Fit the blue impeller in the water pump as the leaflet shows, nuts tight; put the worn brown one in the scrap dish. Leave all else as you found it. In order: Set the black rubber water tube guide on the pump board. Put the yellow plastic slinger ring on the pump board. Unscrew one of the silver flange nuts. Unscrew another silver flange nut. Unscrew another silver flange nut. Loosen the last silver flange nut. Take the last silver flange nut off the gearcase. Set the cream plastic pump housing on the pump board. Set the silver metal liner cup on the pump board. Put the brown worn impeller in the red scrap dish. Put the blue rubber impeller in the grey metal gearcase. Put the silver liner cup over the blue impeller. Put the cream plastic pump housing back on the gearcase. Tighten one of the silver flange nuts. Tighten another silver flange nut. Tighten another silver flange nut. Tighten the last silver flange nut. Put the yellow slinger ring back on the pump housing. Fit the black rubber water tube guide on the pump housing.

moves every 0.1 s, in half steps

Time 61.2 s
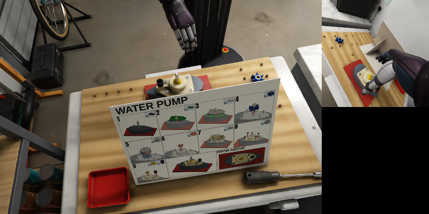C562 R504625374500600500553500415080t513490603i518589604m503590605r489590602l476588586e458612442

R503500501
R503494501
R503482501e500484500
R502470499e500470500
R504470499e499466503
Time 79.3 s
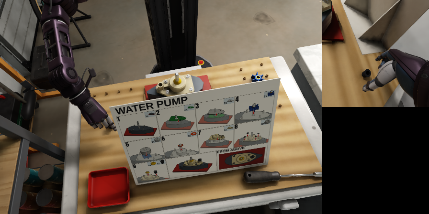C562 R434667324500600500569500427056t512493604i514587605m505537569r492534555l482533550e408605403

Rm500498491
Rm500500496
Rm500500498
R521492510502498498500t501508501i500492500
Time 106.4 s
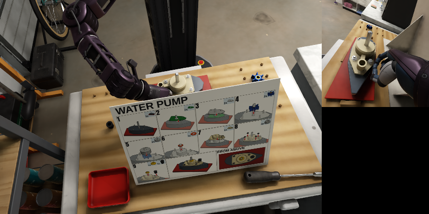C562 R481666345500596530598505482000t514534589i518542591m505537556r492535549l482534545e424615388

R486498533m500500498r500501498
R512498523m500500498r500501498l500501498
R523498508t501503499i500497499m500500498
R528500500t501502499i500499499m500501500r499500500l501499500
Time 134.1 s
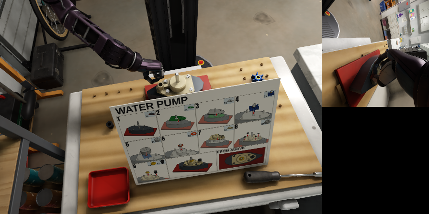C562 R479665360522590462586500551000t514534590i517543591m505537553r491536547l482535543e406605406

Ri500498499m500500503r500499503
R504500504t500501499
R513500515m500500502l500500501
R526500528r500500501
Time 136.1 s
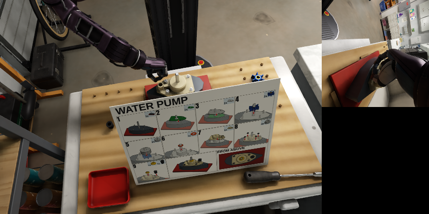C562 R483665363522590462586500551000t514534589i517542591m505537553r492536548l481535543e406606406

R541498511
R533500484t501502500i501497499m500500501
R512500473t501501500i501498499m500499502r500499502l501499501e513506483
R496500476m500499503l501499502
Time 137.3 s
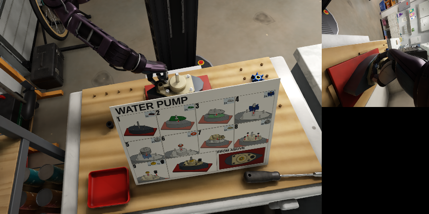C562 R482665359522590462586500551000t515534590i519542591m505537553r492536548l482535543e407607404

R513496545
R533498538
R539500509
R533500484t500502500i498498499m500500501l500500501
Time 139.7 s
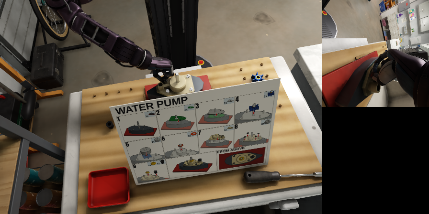C562 R487664361523590463586500551000t517538588i518546591m505537556r491535550l482534545e409609403

R474502476t498499499
R468502476m500501498r500500498l500501499
R461502487
R471502508t499500500i499496499m500501500r500500499
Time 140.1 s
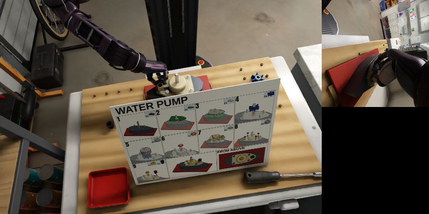C562 R481665358522590462586500550000t515534589i518543591m505538553r491536547l482535543e407607404

R485498517t500503499i499496498r500500501l500499500
R495496514i500496498r500501500
Ri500495498m500500499
Rt501504499l500500499
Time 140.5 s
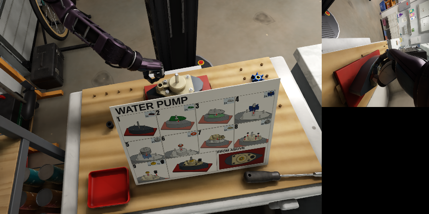C562 R479665360522590462586500551000t514534589i517542591m505538554r491536547l481534543e405605406

hold
Rt501502499i501498498
Rt501501500i501498499m500499502r500499501l501500501
R509500507m500499503r500499502l501500502
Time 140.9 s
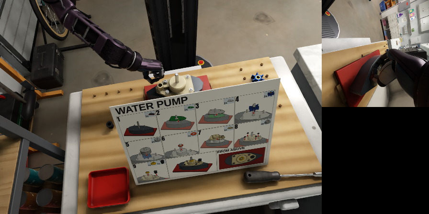C562 R479665360522590462586500551000t515534590i517543591m505538553r491536547l481535543e406605406

R517500519500498500500i500498499m500499503r500499503l501499503
R530500528t500501499m500500502r500499502
R538498529m500500502
R539498515r500499501
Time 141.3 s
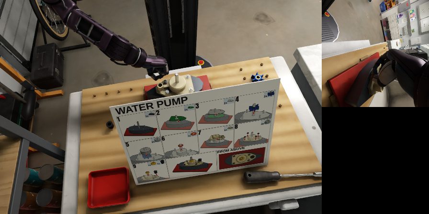C562 R484665364522590462586500551000t515533590i516543592m505537556r492535550l482534545e406606406

R533500492
R520500474
R504500474
R493500480
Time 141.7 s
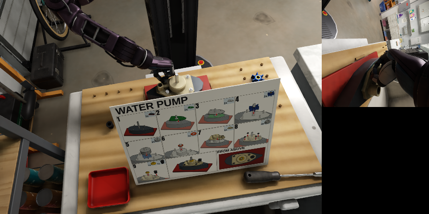C562 R488665362522590463586500551000t516534589i516543592m505537557r492534551l482534546e409609403

R487500481t500503499i501496497
R484500477i501495497m500500498r500501498l500501499
R480500475l500501498
R476500476m500500498
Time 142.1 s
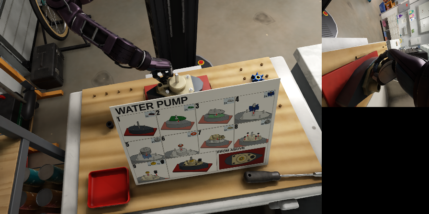C562 R486665361523590463585499552000t517539588i518547592m505537556r492535549l482534545e409609403

R472502476m500500498r500501498l500501498
R471500490m500500498
R479502514m500501498
R503500534
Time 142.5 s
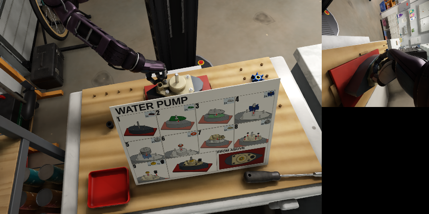C562 R481665359523590462586500551000t516535588i517544592m506537554r492536548l481535543e407607405

R527498544i500494496
R540498527t500503499r500500499
R538500497
R522500476t500504499i500494496
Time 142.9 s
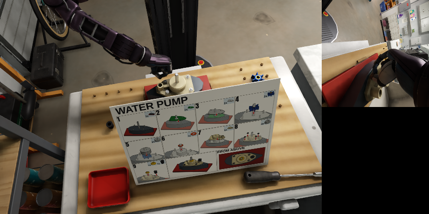C562 R487665364522590462586500551000t515535589i518543592m505538553r492536547l481535543e407608404

R504500474t499501500i499496498
R491498481i498497498m500499501r500500501l501499501
R487498481t499501500i498496498m500499503r500499503l501499502
R486500479t499502499i500494496m500500502r500499502
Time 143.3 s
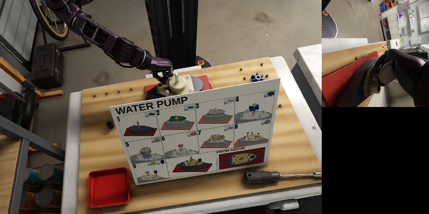C562 R487665361523590463586500552000t516537588i516545592m506537554r492536548l482534544e409610403

R482500475m500501500r499500500l500501500
R476500474m500501498r500501498l500501499
R472500476r500501498
R467498482i502490496l500500499
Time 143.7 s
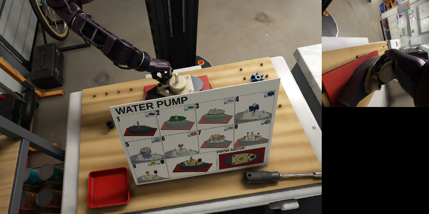C562 R485665360522590463586500552000t516540586i515550594m506538553r492536548l482535543e408609403

R464500497t499496502i503488494
R466502500t500498501m500500501r500500501l500499500
R470506506t500499501i502480491m500499501l500499501
R488500505t500501500i499493496
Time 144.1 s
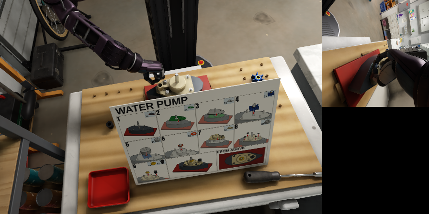C562 R479665359522590463586500551000t515535589i519543591m506538554r492536548l482534543e406606406

Rt500501500i498498499
R506498504m500500502r500499501l501500501
Rt501501500r500499502l501500502
Rm500500502
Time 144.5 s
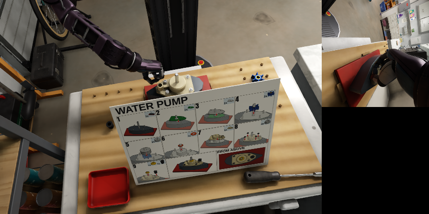C562 R479665360522590463586500551000t514534589i516543592m506537555r492535549l482534545e406606406

R502496502500502500500
R508474503500512500500m500500501
R518452505502522500500
R526448504502532502500
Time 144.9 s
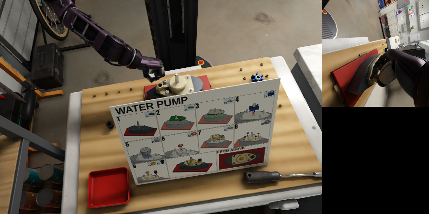C562 R480661360520590461589500545000t514534589i516543592m506537557r492535550l482534546e405604407

R532458502502538500500
R534466499502540500500
R536470499502540500500t500500499
R536474503502540500500
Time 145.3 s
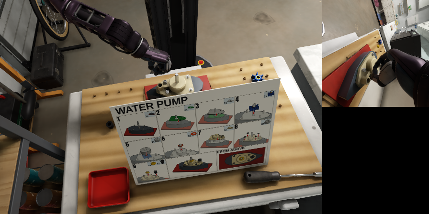C562 R485653360509591459598500521000t514534589i516543592m506537557r492535550l482534546e405603407

R536478505502540500500
R535480507502540498500t500501500
R535484507502540500500e520514474
R535488507502542500500
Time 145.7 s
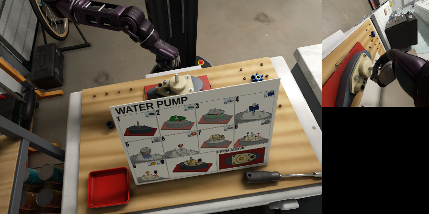C562 R492650361498591459600499495000t514533589i516543592m506537557r492535550l482534546e408606403

R535492507502542500500
R533494510502542498500
R533496512502540500500
R533498514502540500500
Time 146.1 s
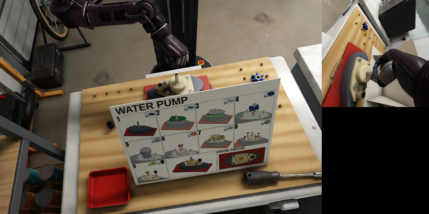C562 R497648362488592462595499468000t514534589i516543592m506537557r492535550l482534546e415612396

R533502516502540500500e551530458
R529504514502536500500e549506458
R529506516502530500500e545466453
R525508516502526500500e542422449
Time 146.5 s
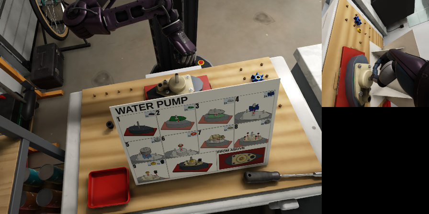C562 R503649365480593468584499446000t514534589i516543592m506537557r492535550l482534546e425614387

R522518520502526500500e552400448
R518528525502528500500
R512540527502526502500
R504556526502520502500e584426464
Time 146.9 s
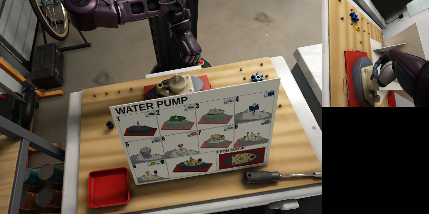C562 R506654369475593472574499432000t514534589i516543592m506537557r492535550l482534546e437596377

R496564522500514502500e570456473
R491558511e537490485
R490540501
hold
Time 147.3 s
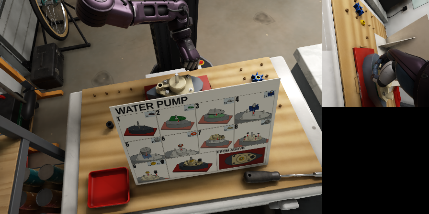C562 R505665371473593474569500428000t514534589i516543592m506537557r492535550l482534546e446592374

hold
hold
R502500504
hold
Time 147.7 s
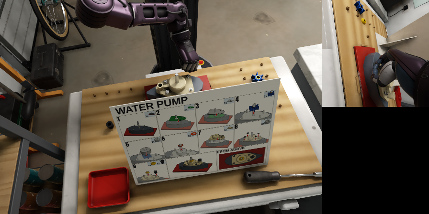C562 R505666371473593474569500428000t514534589i516543592m506537557r492535550l482534546e446592374

R506500500t501502500
R521500490
R535500481
R540498473
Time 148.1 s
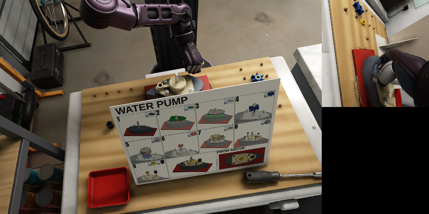C562 R509666369473593474569500428000t514534589i516543592m506537557r492535550l482534546e449592373

R530498470
R506498467
R484500473e473492508
R475500488e469490508
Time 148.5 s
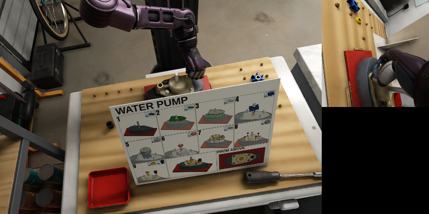C562 R509666363473593474569500428000t515534589i516543592m506537557r492535550l482534546e449591373

R476498504
R477500510t500502499i501496497
R477504512t499503499i501494497m500500499r500500499l500500499
R475502514t499501499m500500498r500501498l500500498
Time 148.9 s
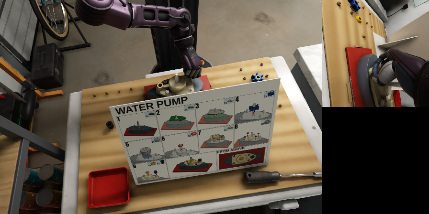C562 R507665364473593474570500428000t516536589i517545592m506537556r492535550l482534545e445591374

R475502514i500493497
R477504516m500500498r500501498
R487504515i500495497m500500498l500501499
R511504517t500504499i500496498
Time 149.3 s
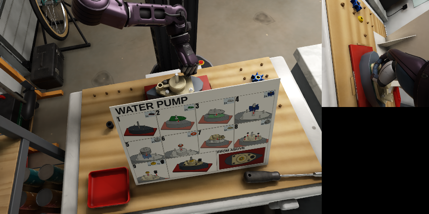C562 R504665367473593474570500428000t515534589i517542591m506537554r492536548l482535543e443591375

R533506514
R548502496i500495497m500501499r499500499
R542498477e533490489
R514498467e502488500
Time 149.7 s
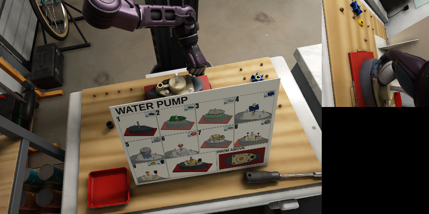C562 R511666365473593474569500428000t514534589i516542591m506538553r491536547l482535543e451592372

R486498471t501502500i501497499e475490508
R473498488t501501500i501498499m500499502r500499501l500499501
R476498504m500499503r500499502l501499502
R477502512t499502499i500496497m500499503r500499503
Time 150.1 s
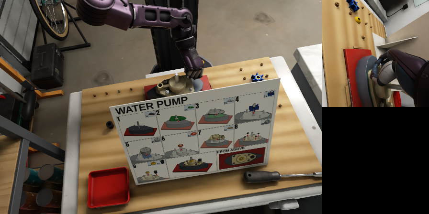C562 R508665363473593474570500428000t516535589i517544592m506537555r491535549l482534544e447591374

R477504512t499502499i501495497m500500501r500500501l501500501
R473504514i501494497m500500499r500501499l500501499
R475502514t499502499i501493497m500500498
R477504516r500501498
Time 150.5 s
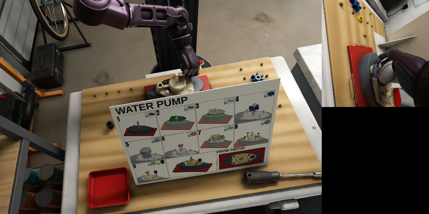C562 R505665366473593474570500428000t515535589i517543591m506537554r491536548l482535544e443591375

R489504515t500503499m500501498l500500499
R511504515
R533506512t501504498r500500499e543500483
R546502495
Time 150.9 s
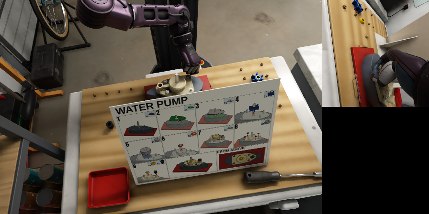C562 R507666368473593474569500428000t515534590i516542591m506538553r491536547l481535543e446592374

R542498477
R514498469
R488498473t500502500i500497499
R473498488t500501500i500498499m500499502r500499501l501500501
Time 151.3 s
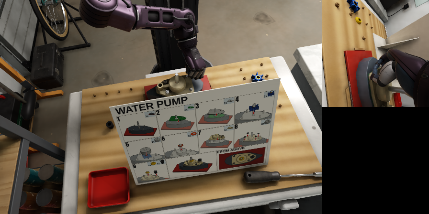C562 R509666363473593474569500428000t515534590i516542592m506538553r491536547l481535543e449591373

R476498504m500499503r500499502l501499502
R477502510t499502499i501496497m500499503r500499503
R477504512t499503498m500500501r500500501l500500501
R473504512m500500499r500501499l500501499
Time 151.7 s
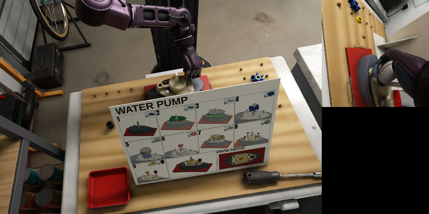C562 R507665365473593474570500428000t516535589i516545592m506537555r491535549l482534545e445591374

R475504514i501493497
R475504516i501491496m500501498r500501498
R483502517i501493497l500500499e498502502
R507502516e523500492
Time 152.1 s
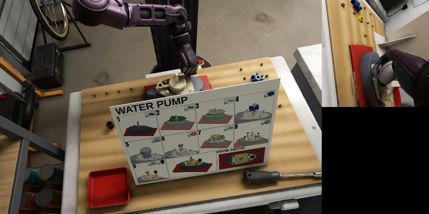C562 R504665368473593473570500428000t515534589i516543591m506538553r492536547l482535543e443592375

R531504512t500504499i501495498e543500485
R548502494e549500484
R543500479i501495497e535494489
R514498469
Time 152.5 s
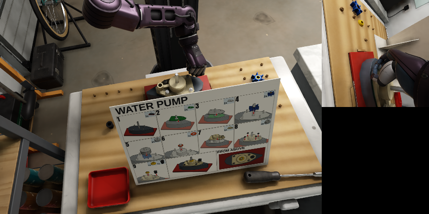C562 R511666365472593474569500428000t515534590i516542592m506538553r492536547l481535543e451592372

R486496471t500502499i500497498
R473498488t500501499i500498498m500499501r500499501l501500501
R476498504i501498498m500499502r500499502l501499502
R477502512t499502499i501496498m500499503r500499503
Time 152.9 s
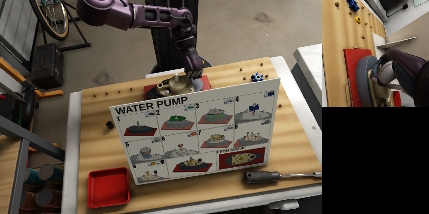C562 R508665363473593474570500428000t516535589i516544591m506537554r492535549l482534544e446591374

R477504512t499502499i501495497m500500501r500500501l500500501
R473504514m500500499r500501499l500501499
R475502512t499500500i501495498
R475502514t500502499i501493497r500500499
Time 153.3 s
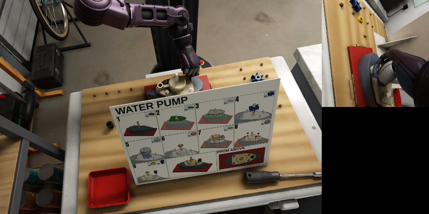C562 R505665366473593474570500428000t515534589i517543591m506537554r492536548l482535544e443592375

R487502513t500503499r500500499
R511502517m500501499
R533504512t500504499l500500499
R546502495e549498484
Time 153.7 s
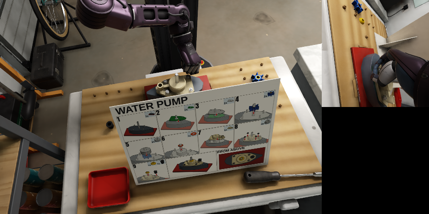C562 R507666368473593474569500428000t515534589i516543591m506538553r492536548l482535543e446593374

R540498477i501495497r500500499e535488489
R514498469m500500499
R488498473t500501500i500498499m500499501r500500501l500500501
R475500488m500499502l501499502
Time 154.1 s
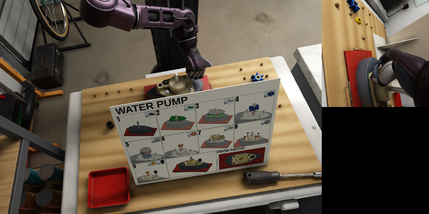C562 R509666363473593474569500428000t515534589i516543592m506537553r492536548l482535543e449591373

R476498504m500499503r500499503
R477500510t499502499i501496498m500500503l501499502
R475502512t499502499i501495497m500500501r499500500l500501500
R475502512m500501499r500501498l500501499
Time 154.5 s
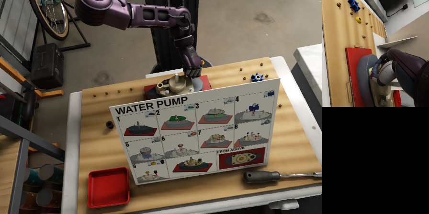C562 R507665365473593474570500428000t516536589i516546592m506537556r491535549l482534545e445591374

R475504512i501492496m500500498
R475504516t500502499m500500498l500500499
R475504520m500500498r500500499l500500499
R488502525i501494498
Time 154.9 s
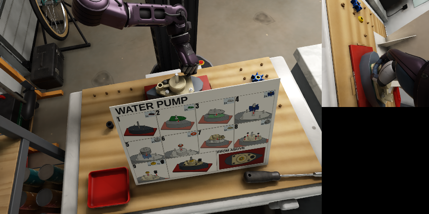C562 R504665368473593473570500428000t515534589i516543591m506537553r492536548l482535543e442592375

R502504528t500504498
R510504521i501495497
R509500513i501495497
Rt500504498i501496497r500501499
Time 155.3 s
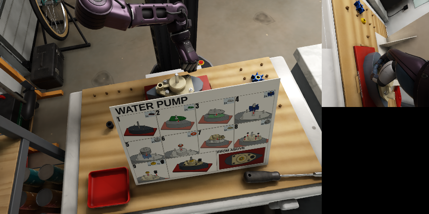C562 R504666371473593474569500428000t515534590i516542592m506537553r492536547l482535543e444593374

Rt500501500i501498499m500500501r500500501l500500501
Rm500500502
Rm500500503r500499503l501499502
Rt500501499i500498498l501499502
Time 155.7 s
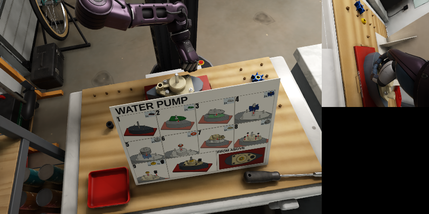C562 R504666371473593474569500428000t515534590i517543592m506537555r492535549l482534544e445594374

R514498495m500499502e512490495
R531498488
R540498477
R538500471
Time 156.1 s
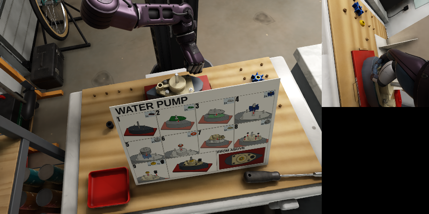C562 R510666368473593474569500428000t515534589i516543591m506536557r492535550l482534545e449592373

R518498467
R494498468
R478498480
R476500498
